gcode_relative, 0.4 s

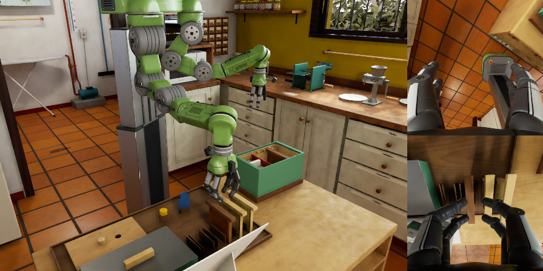R 486 -440 166, 0 0 -100, 50 87 0, 26, tips 18 -21 147, 18 21 146, -18 21 146, -18 -21 146. L 395 354 256, 0 0 -100, 0 -100 0, 126, tips 18 74 147, 18 -74 147, -18 -74 147, -18 74 147. Base. Camera 787 -1255 725, -38 85 -38, 92 40 -1

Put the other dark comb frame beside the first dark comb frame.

T1 G91 G1 X-3.2 Y-11.6 Z-23.9 A0.0 B-0.1 C0.5 S25.9
T2 G91 G1 X0.0 Y-0.3 Z0.1
